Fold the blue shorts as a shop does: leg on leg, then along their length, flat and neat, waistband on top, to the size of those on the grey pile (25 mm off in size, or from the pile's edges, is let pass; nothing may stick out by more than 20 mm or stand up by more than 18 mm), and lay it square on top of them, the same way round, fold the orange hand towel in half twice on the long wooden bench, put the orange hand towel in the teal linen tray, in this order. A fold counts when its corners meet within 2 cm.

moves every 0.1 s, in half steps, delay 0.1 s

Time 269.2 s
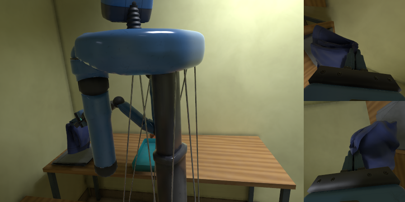C514 R393590566416537539532593481008e506611518 L372590521416537540465407513007e442611432

R480500515500498500500 L485500513500498500500
R473502522500496500500 L477500520500496500500
R465500531 L472502526500496500500
R460500535500496500500 L469502529502496501500
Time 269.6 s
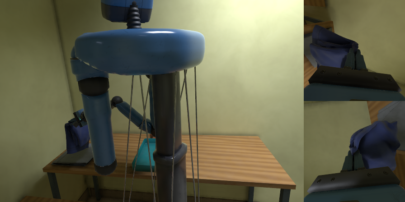C514 R389590569415537538532593481008e501611520 L369591524416537539465407513007e441610436

R460500535500494500500 L468500528502496501500
R460502532 L468500528500496500500
R461502530502496501500 L469500529500496500500
R461500530502496501500 L468500528500496500500
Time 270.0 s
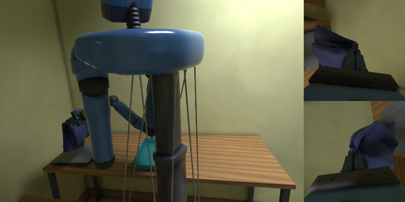C514 R380591577414538535533593482008e492610525 L362591530415537537465407511007e437609444

R461500533500496500500 L466500527500496500500
R458500534500496500500 L466500527502496501500
R458502531501494498500 L465502528502496501500
R459504529 L465504528500496500500
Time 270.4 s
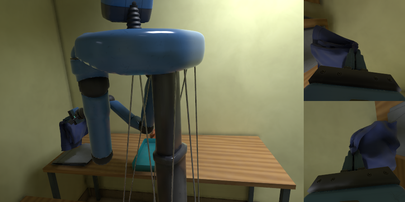C514 R370592584413537532534593483008e483608531 L354592537414537534464407510007e433607452

R458504528502496501500 L466502527501496498500
R459504526502494501500 L465502526501496498500
R459504526 L463504524500496500500
R458504528500496500500 L463504524502496501500
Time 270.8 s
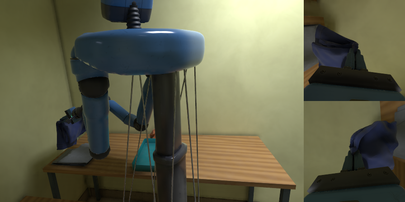C514 R362593590412537529534593485008e475605536 L347593542413538532463407509007e429604460

R457504529500496500500 L463504524502496501500
R458506528500496500500 L463506524500496500500
R457508525500496500500 L463508527500496500500
R457510525500496500500 L465508526500496500500
